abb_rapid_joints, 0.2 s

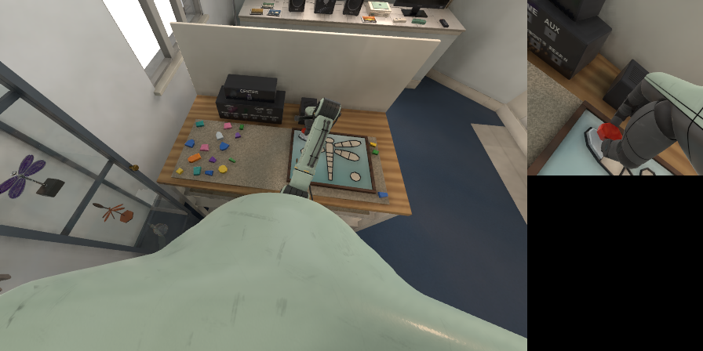R joints 17 30 91 11 -86 -15, 728 -134 81, 0 0 -100, 100 2 0, 11, tips 20 35 148, 20 78 150, 8 54 76, -14 52 68. Torso joints 565. Camera 94 8 746, 47 5 -88, 12 -99 0
MoveAbsJ [16.7,30.1,90.8,11.0,-85.6,-15.4], vmax, fine, tool0;
g_MoveTo 11.5;
Set_thumb [19.7,35.4,147.9];
Set_index [20.4,78.3,149.7];
Set_middle [8.5,53.6,76.2];
Set_ring [-13.6,52.2,67.5];
Set_torso [565.5];

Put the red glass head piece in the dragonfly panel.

MoveAbsJ [22.6,32.0,87.2,12.6,-84.3,-18.9], vmax, fine, tool0;
g_MoveTo 0.0;
Set_thumb [20.3,42.9,145.9];
Set_index [22.1,69.8,147.6];
Set_middle [8.5,53.7,76.1];
